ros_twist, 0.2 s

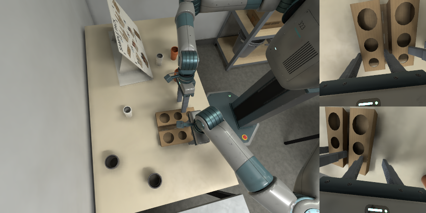R 560 66 36, -1 33 -95, 4 -94 -33, 64. L 553 220 35, 1 -4 -100, 3 -100 4, 72. Camera 765 366 779, -12 -38 -92, -99 15 6

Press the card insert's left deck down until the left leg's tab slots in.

right_twist: {linear: {x: 0.000, y: -0.001, z: 0.000}, angular: {x: 0.00, y: 0.00, z: 0.00}}
right_gripper: {position: 0.063}
left_twist: {linear: {x: -0.002, y: 0.008, z: -0.004}, angular: {x: -0.07, y: -0.02, z: 0.00}}
left_gripper: {position: 0.062}
